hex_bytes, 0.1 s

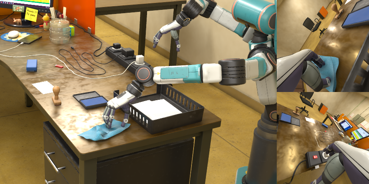R 169 686 2069, 0 100 0, -96 0 26, 93, tips 15 -10 122, 21 103 119, 4 105 123, -13 105 119, -28 101 98. L -41 841 1569, 0 98 -20, 98 4 20, 41, tips 16 -20 122, 21 -76 123, 4 -76 123, -12 -76 120, -28 -78 107. Camera 858, 2 41 91, 100 -5 0

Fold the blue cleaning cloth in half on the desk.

8008008008008008000008008008008008008008008008008008008008008008007C580280E7CA80C7378C57EC8107F4800800800800800800800800800800800800
